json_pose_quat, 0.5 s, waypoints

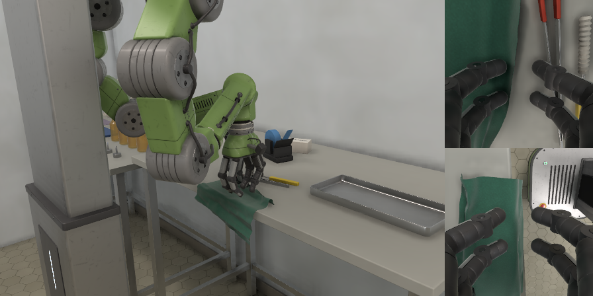R 290 -90 934, 0 0 -100, -100 0 0, 24, tips 19 -20 146, 18 20 146, -18 20 146, -18 -20 146. L 412 25 896, 5 0 -100, 100 -1 5, 24, tips 18 20 147, 18 -20 146, -18 -20 147, -18 20 147. Base. Camera -350 -847 1321, 59 76 -27, 78 -62 -4
{"right": {"position": [0.290, -0.090, 0.934], "rotation": [0.001, -0.707, 0.707, -0.001], "gripper": 0.024, "thumb": [0.019, -0.020, 0.146], "index": [0.018, 0.020, 0.146], "middle": [-0.018, 0.020, 0.146], "ring": [-0.018, -0.020, 0.146]}, "left": {"position": [0.412, 0.025, 0.896], "rotation": [0.016, 0.709, 0.705, 0.019], "gripper": 0.024, "thumb": [0.018, 0.020, 0.147], "index": [0.018, -0.020, 0.146], "middle": [-0.018, -0.020, 0.147], "ring": [-0.018, 0.020, 0.147]}, "base": [0.000, 0.000, 0.000]}

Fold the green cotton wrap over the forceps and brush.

{"right": {"position": [0.334, -0.105, 0.930], "rotation": [-0.003, -0.704, 0.710, 0.001], "middle": [-0.018, 0.021, 0.146], "ring": [-0.018, -0.021, 0.147]}, "left": {"position": [0.412, 0.025, 0.894], "rotation": [0.016, 0.709, 0.705, 0.020], "thumb": [0.018, 0.020, 0.146], "index": [0.018, -0.020, 0.147], "middle": [-0.018, -0.022, 0.148]}}
